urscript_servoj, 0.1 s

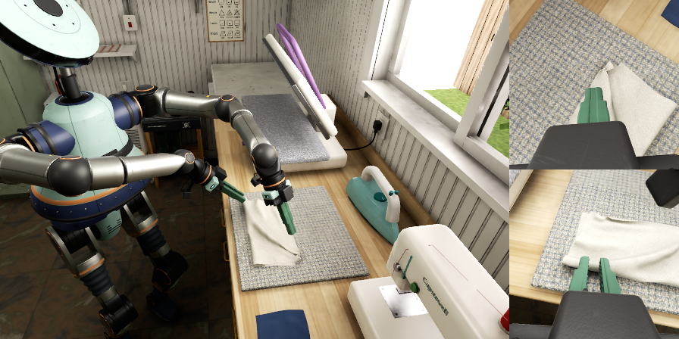R joints 102 -5 -110 85 -114 38 -122, 476 206 979, 43 56 -71, 78 -62 -1, 13. L joints 92 25 -95 60 79 -63 33, 677 184 974, 47 -5 -88, -10 -99 0, 0. Torso joints 350. Camera 988 -422 1662, -48 66 -58, 80 59 1
servoj([1.7822, -0.0865, -1.9232, 1.4845, -1.9966, 0.6556, -2.1224]) # right
rq_move(213) # right
servoj([1.6084, 0.4434, -1.6556, 1.0516, 1.3748, -1.1043, 0.5715]) # left
rq_move(255) # left
set_torso([0.350])

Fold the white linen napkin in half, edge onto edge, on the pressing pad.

servoj([1.7897, -0.0690, -1.9214, 1.5341, -1.9969, 0.6505, -2.1270]) # right
rq_move(190) # right
servoj([1.6481, 0.5804, -1.6920, 1.2682, 1.3276, -1.1557, 0.7627]) # left
